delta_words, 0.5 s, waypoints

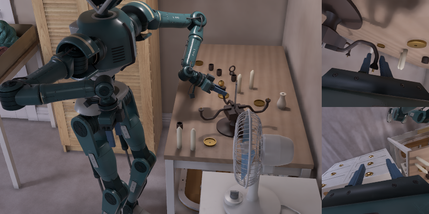R -190 868 1152, 8 100 -2, 22 1 98, 60. L 266 1015 1689, 86 51 1, -8 12 99, 24. Base. Camera 1940, -2 54 84, 100 3 0

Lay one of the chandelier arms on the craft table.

L right 0 close 9 B500500500
